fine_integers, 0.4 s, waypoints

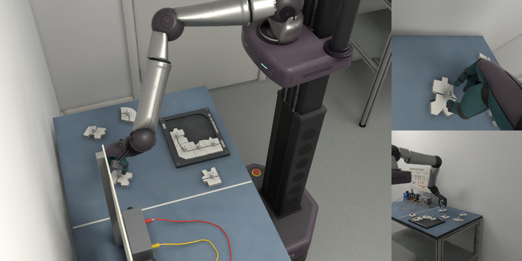R 643 12 57, 0 0 -100, 50 -86 0, 18, tips 15 24 124, 15 70 126, 6 43 74, -10 40 66, -22 39 60. Camera 854 1059 1378, -29 -61 -74, -90 43 0
64284,1166,5734,-30312,-8182,-6,1777,1483,2378,12411,1490,6969,12559,631,4341,7425,-992,4014,6600,-2162,3920,5975

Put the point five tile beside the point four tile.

64251,1151,3525,-30312,-8169,-9,1295,1485,2506,12412,1494,6709,12537,531,4341,7425,-992,4114,6600,-2062,3920,5975
